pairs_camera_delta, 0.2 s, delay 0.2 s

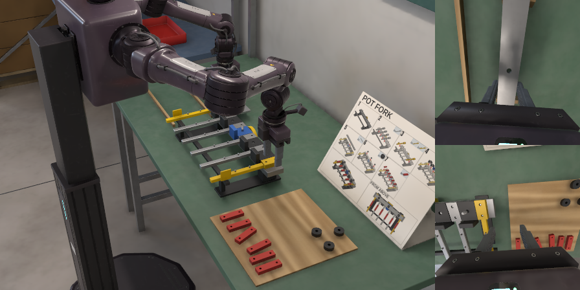R 165 36 1641, 2 84 55, 43 49 -76, 53. L 34 -221 2239, 3 84 55, 91 -25 34, 40. Base. Camera 1084, -3 -84 -55

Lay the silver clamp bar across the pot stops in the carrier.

R: position x=-1 y=+0 z=-1 rotation rx=+0.0 ry=+0.1 rz=-0.1 | L: position x=+12 y=-14 z=-116 rotation rx=+0.1 ry=+0.1 rz=+0.1 grip=-39 | base forward=+0 left=+0 turn_left=+0.0
